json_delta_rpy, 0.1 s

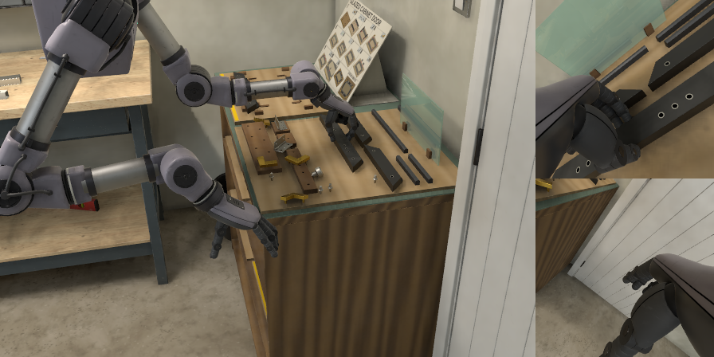R 257 -318 93, -1 -10 -100, 100 5 -2, 96, tips 15 -12 123, 26 105 124, 5 106 125, -16 106 122, -40 102 103. L 607 254 32, 0 0 -100, -100 -4 0, 30, tips 15 -24 124, 22 -68 125, 5 -68 125, -11 -40 59, -27 -38 54. Base. Camera 196 -1315 843, 10 86 -51, 99 -14 -4

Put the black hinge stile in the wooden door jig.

{"left": {"position": {"x": -0.9, "y": 0.6, "z": 11.3}, "grip": 0.16}}
